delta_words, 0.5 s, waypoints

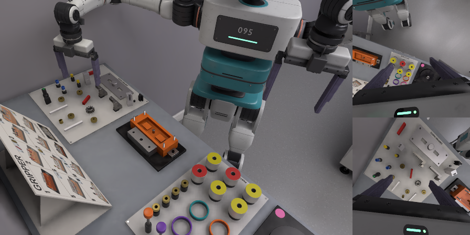R -325 636 825, 0 100 0, 96 0 -26, 128. L 349 439 526, 0 100 0, 96 0 -29, 128. Base. Camera 1613, 5 71 71, 100 -8 0

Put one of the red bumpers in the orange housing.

R down 78 away 1 cw 1 close 80 L right 0 B500500500
